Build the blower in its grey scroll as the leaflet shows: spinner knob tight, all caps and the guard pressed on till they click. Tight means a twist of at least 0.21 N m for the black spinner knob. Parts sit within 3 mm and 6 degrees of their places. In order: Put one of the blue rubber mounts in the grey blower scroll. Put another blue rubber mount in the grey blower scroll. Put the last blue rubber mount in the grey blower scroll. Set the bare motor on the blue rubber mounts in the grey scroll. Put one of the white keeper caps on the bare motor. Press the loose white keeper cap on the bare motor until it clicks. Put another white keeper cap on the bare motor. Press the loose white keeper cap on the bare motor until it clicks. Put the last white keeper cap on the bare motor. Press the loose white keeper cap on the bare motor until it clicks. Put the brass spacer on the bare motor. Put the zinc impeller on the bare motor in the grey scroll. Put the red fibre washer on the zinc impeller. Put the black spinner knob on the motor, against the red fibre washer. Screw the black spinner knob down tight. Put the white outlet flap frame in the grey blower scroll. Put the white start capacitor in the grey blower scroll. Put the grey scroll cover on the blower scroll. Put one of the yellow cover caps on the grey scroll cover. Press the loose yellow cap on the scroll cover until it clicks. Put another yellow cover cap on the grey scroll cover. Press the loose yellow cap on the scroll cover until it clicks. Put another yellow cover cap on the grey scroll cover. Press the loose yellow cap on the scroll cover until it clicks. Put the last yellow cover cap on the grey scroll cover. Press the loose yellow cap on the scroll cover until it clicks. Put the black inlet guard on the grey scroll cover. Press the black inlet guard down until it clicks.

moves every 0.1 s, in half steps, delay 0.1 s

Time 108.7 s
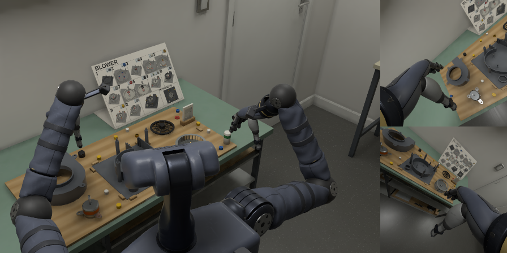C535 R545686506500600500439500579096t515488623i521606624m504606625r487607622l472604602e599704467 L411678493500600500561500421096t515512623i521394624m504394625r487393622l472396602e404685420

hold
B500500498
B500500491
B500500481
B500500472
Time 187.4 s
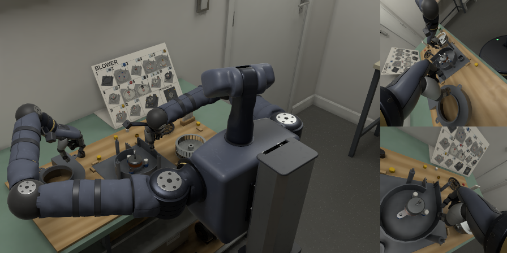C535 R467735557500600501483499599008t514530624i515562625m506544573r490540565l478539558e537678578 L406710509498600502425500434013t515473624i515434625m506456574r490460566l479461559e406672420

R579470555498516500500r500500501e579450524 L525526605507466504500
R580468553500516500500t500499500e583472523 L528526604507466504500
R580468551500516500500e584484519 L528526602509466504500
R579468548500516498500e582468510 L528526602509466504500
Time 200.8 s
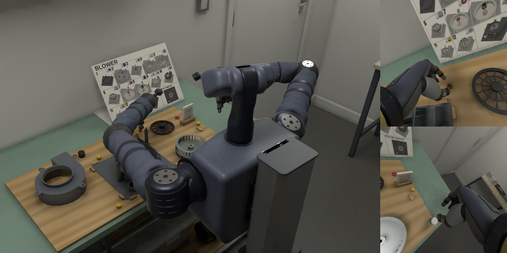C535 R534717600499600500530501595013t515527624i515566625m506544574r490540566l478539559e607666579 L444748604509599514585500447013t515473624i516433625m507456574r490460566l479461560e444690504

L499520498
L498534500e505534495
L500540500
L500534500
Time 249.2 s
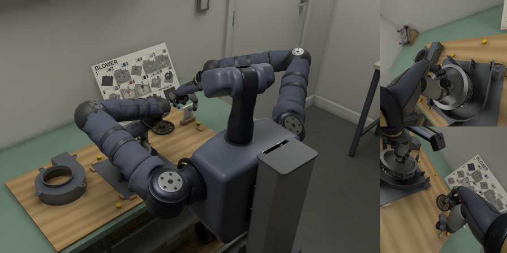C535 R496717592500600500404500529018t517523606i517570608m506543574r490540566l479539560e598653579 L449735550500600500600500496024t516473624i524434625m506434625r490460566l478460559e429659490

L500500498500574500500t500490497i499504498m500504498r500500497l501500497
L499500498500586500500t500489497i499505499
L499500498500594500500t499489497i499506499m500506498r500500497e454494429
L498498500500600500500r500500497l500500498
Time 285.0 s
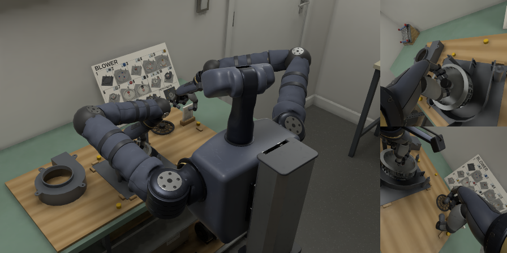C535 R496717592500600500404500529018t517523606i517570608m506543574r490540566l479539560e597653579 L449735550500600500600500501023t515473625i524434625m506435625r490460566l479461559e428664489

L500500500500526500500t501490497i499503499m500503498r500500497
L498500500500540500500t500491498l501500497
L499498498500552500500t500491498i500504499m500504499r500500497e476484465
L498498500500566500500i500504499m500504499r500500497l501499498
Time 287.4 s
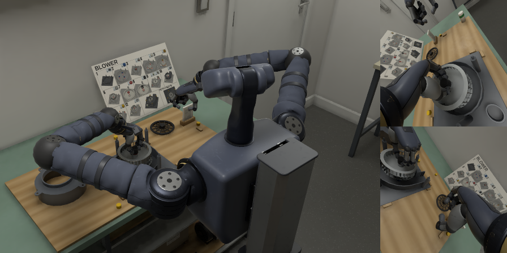C535 R496717592500600500404500529018t517523606i517570608m506543574r490540566l479539560e597653579 L449735550500600500448500414020t517471624i523436625m506436625r490458557l478458552e409668458

L500498500500510500500m499513495l501500499
L500498502500510500500t498471489
L500500502500514500500
L500500500500526500500
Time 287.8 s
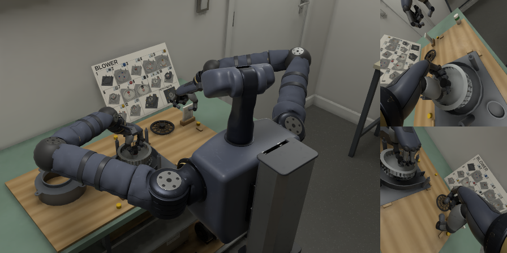C535 R496717592500600500404500529018t517523606i517570608m506543574r490540566l479539560e597653579 L449735550500600500441500420019t517471624i524437625m505437625r490457556l478458551e409671459

L500500500500538500500
L500500500500542500500
L500500502500542500500
L500500500500544500500t496472488m501513494
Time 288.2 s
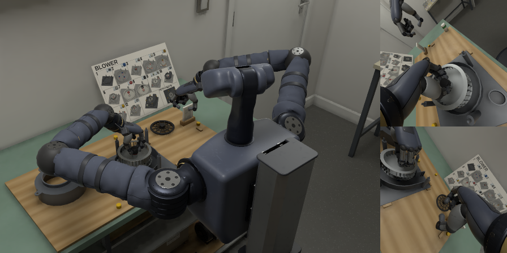C535 R496717592500600500404500529018t517523606i517570608m506543574r490540566l479539560e597653579 L449735550500600500423500437018t518470624i524437625m505436625r490457556l478458551e409675461

L500500500500544500500
L502500500500544500500
L502500500500542500500t494472489
L502500499500542500500
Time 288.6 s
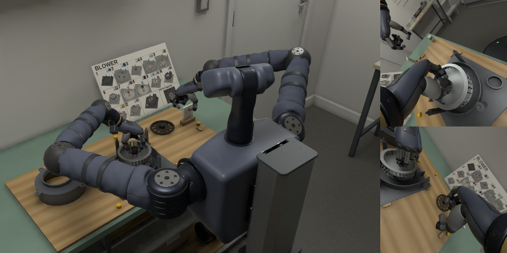C535 R496717592500600500404500529018t517523606i517570608m506543574r490540566l479539560e597653579 L449735550500600501407500464018t518470624i524436625m505437625r490457556l478458551e411680466

L502500499500538500500
L502500499498528501500t493472488m500511495
L501500496498520501500
L500500498500516500500
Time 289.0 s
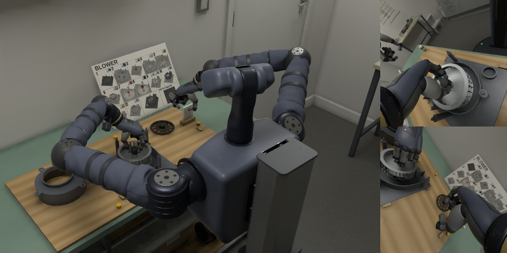C535 R496717593500600500404500529018t517523606i517570608m506543574r490540566l479539560e597653579 L449735550500600500401500488018t518470624i524436625m505438624r490457556l478458551e414682473

L500500500500494500500
hold
hold
Lt493472488
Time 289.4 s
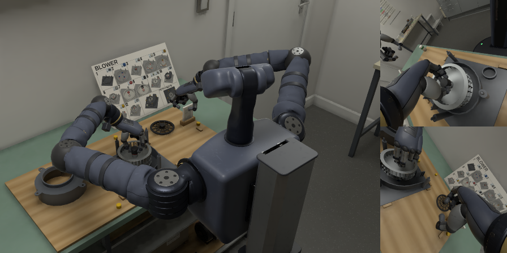C535 R496717592500600500404500529018t517523606i517570608m506543574r490540566l479539560e597653579 L449735550500600501401500485018t517470624i524436625m505437625r490457556l478458551e414683473

hold
L502498500500504500500
L500498498500508500500
L500498498500510500500
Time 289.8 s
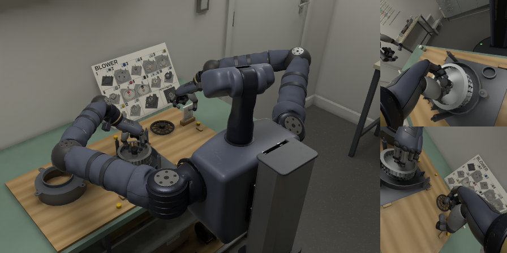C535 R496717592500600500404500529018t517523606i517570608m506543574r490540566l479539560e597653579 L449735550500600501401500486018t516470624i524436625m505437625r490457556l478458551e414683473

L502498499500510502500t493473489i498516494
L502498499500510502500
L500498498500498500500
L500500498500494498500
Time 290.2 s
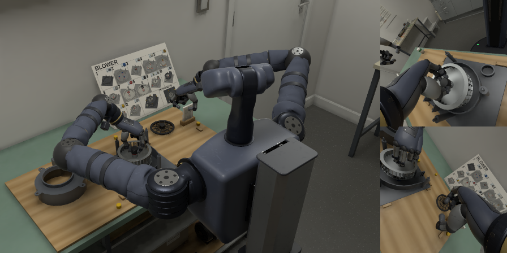C535 R496717592500600500404500529018t517523606i517570608m506543574r490540566l479539560e597653579 L449735550500600500400500491018t516470624i524436625m505438624r490457556l478458551e415683474

hold
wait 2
Rt500499501i499502502m500500501
Rt501494509i499509511m499501512
Rt502482516i501522517m498514534
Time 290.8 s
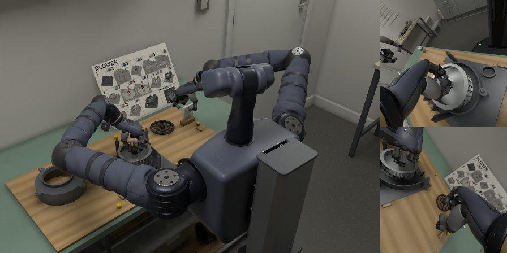C535 R496717592500600500404500529020t517523607i517571609m506543575r490540566l479539560e597653579 L449735550501600501401501488018t515470624i524436625m505437625r490457556l478458551e414683473

Rt499472515i503529513m499537546
Rt500472508i505522506m501557537
Rt498482501i506510501m502544517
Rt498492499i505505499m502526502 Lt493473489m501511496
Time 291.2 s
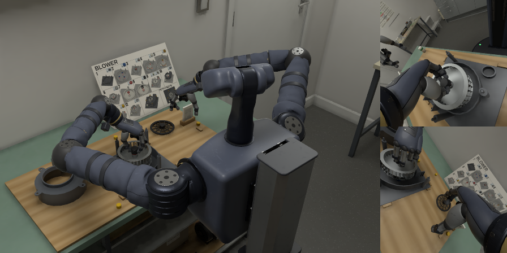C535 R496717592500600500404500529088t518493624i520603625m505588626r490540566l479539560e597653579 L449735550501600501401501488018t515470624i524436625m505437625r490457556l478458551e414683473

Rm500512499
hold
hold
Rm500501500
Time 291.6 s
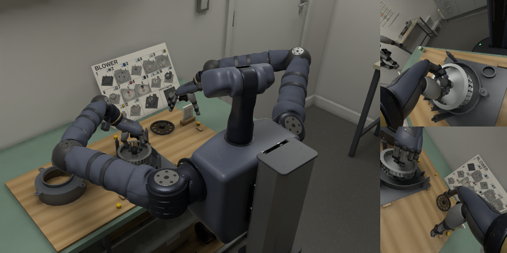C535 R496717592500600500404500529096t516488623i524602626m506606625r490540566l479539560e597653579 L449735550501600501401501488018t514470624i525436625m505437625r490457556l478458551e414683473

Rt499508501i500494500m500491500 L500498498t496486495i498508497m501505498
Rt499511501i500490500m500488500 Lt501500500i500501500m500501500
R500488500t500514501m500488500 L500496498t500501500i500499500m500499500
R500470502t500512500i500491499m500488500 L500494498t499502500i500498500m500497500
R500462515500504500500t500512500i500489500m500488500 Lt499503500i500496500m500496500
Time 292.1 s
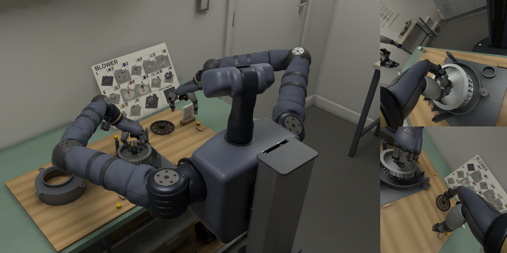C535 R496715593500600500404500529077t515501624i524592626m506594625r490540566l479539560e598653579 L449735550501600501401501488022t515473624i525435625m505436625r490457556l478458551e414683473

R501466535500514500500t500513500i500489500m500488500 L500496500t499507500i500492500m500492500r500501502l500501501
R505484561500522500500t500512500i500488500m500488500 L500486500t500508500m500491500r500503503l500502505
R507508578500528500500t500511500i500488500m500488500e494518509 L499464498t501506500m501493500r500501505l500501504
R511526587500532500500t500509500i500488500m500488500 L501448480500494500500t501502500i499498500m501497500r500501503l501502504
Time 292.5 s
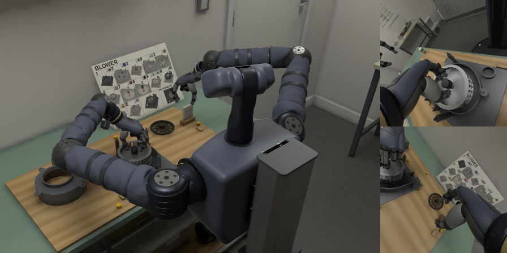C535 R496710602500600500409500540047t515516624i524578626m506578625r490540566l479539560e597652579 L449733550500600501401501489038t514480624i525427625m505427625r490459558l478460553e414682473

R510530591500534500500t500509500i500495500m500495500 L506444450500480500500r500499504l501501504
R509528589500534500500t500503500i500496500m500495500 L509446424500470500500r500499504l501501504e464466406
R505526586502534500500t500503500i500498500 L509450405500466500500r500499503l500499503e466464388
R505536578502530500500t500503499i500497499m500497499e472526514 L511456400498464500500r500500502l500500501e474472382
